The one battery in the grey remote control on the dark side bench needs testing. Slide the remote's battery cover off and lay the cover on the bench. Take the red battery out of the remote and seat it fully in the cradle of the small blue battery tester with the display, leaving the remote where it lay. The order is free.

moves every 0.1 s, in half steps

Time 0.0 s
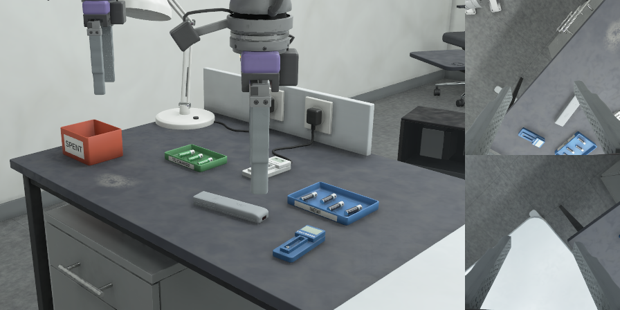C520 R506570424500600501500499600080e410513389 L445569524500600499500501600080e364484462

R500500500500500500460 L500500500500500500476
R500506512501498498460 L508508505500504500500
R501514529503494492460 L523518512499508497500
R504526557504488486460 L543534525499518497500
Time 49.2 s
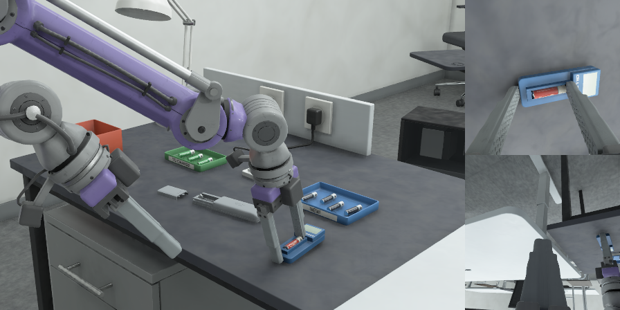C520 R482598430562577517474500597000e376488380 L524633499521596520560472575060e421527470

hold
hold
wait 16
L502508501501500498515
L502506501501500498510
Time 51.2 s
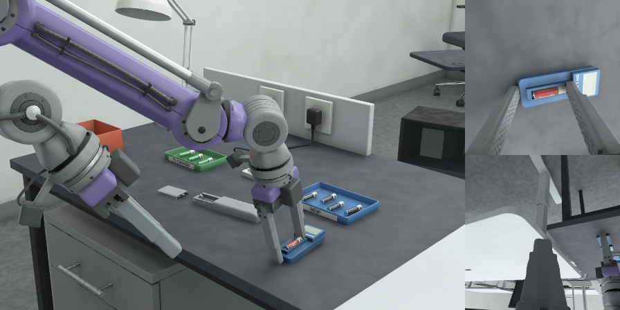C520 R482598430562577517474500597000e376488380 L524633499521596520560472575060e421527470

L501502498502500501516
L497500493
L498488496
L498470499
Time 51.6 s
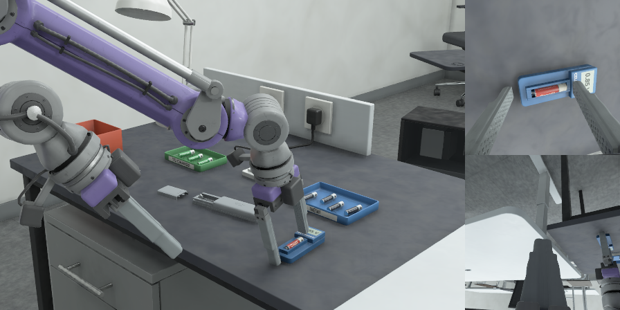C520 R482598430562577517474500597000e376488380 L524632499520596520560471575079e421526470

L498458499
L489450498
L479448496
L459448490
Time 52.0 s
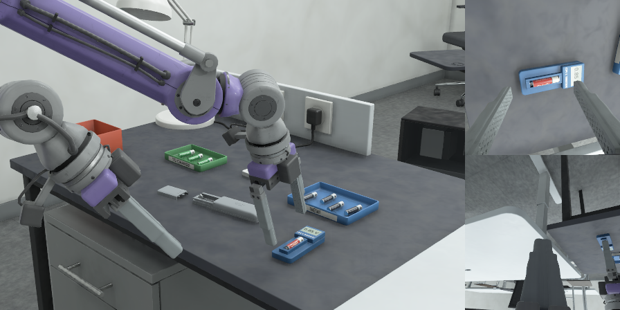C520 R482598430562577517474500597000e376488380 L522621499520596520560471575079e416519469

L440450486
L427448484
L424448485
L442460487
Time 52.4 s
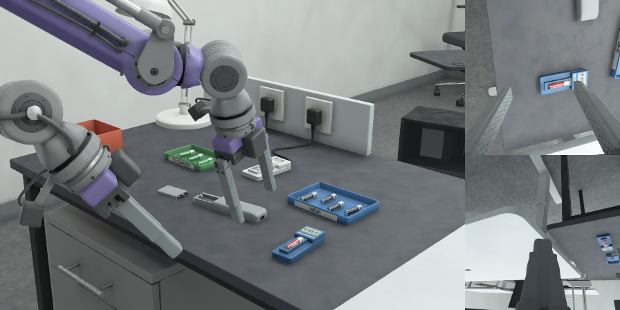C520 R482598430562577517474500597000e376488380 L507610496521596521560471575079e403504466

L463476491
L483490496
hold
hold
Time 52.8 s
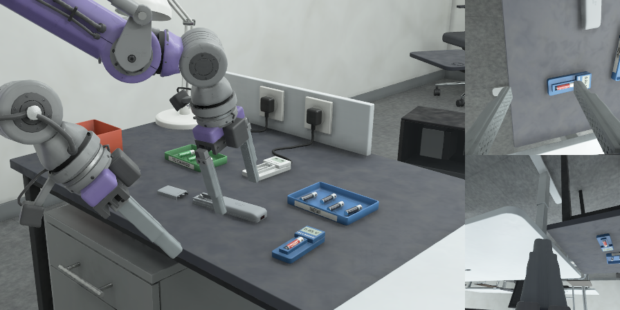C520 R482598430562577517474500597000e376488380 L502607494521596520560471575079e399500465

hold
hold
hold
hold
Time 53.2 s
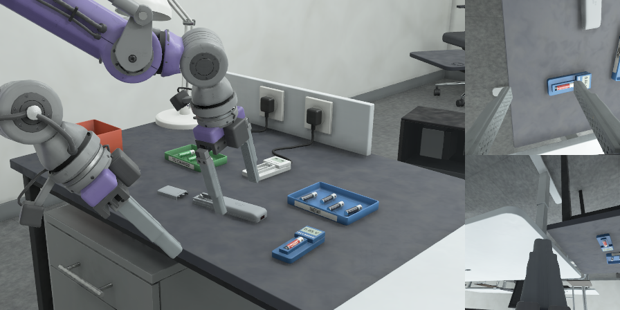C520 R482598430562577517474500597000e376488380 L502607494520596520560471575079e399500465

hold
hold
hold
hold
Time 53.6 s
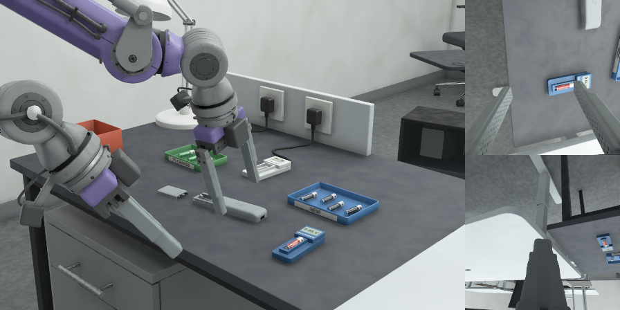C520 R482598430562577517474500597000e376488380 L502607494520596520560471575079e399500465

done
